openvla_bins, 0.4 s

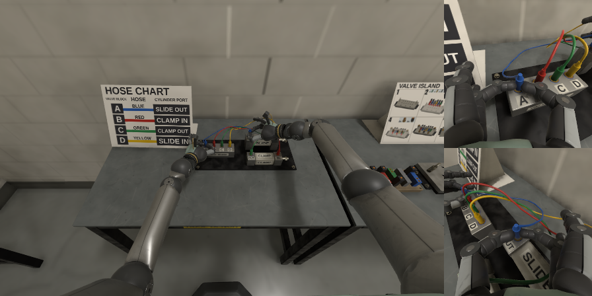R 133 -75 894, -71 -3 70, 55 -65 53, 6, tips 0 -14 129, 23 78 145, 0 10 131, -23 78 145. L -78 -18 889, 30 -41 86, 94 26 -21, 6, tips 0 14 129, 23 -80 144, 0 -10 131, -23 -78 145. Base. Camera 721, 0 -66 -75

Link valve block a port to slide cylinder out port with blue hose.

128 130 130 128 128 128 0 128 128 128 128 128 128 128 128 128 128 128 128 128 128 128 128 128 128 0 128 128 128 128 128 128 128 128 128 128 128 128 128 128 128
